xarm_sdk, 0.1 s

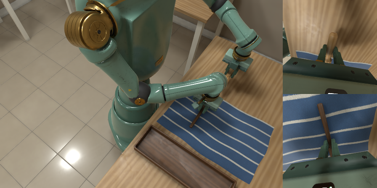R 396 7 23, 1 1 -100, -100 0 -1, 12. L 411 225 82, 0 0 -100, 100 0 0, 22. Base. Camera 452 -533 878, -33 43 -84, 80 60 0
right.set_servo_cartesian([395.9, 6.8, 23.4, -179.5, 0.4, -90.1])
right.set_gripper_position(93)
left.set_servo_cartesian([411.3, 225.1, 81.7, -180.0, -0.1, 89.9])
left.set_gripper_position(170)
base.move(0.0, 0.0, 0.0)

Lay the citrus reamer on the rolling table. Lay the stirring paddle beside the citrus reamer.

right.set_servo_cartesian([394.7, 5.8, 22.0, -179.9, 0.1, -90.1])
right.set_gripper_position(201)
left.set_servo_cartesian([411.6, 225.1, 81.9, -180.0, -0.1, 89.9])
left.set_gripper_position(136)
base.move(0.0, -0.1, 0.0)
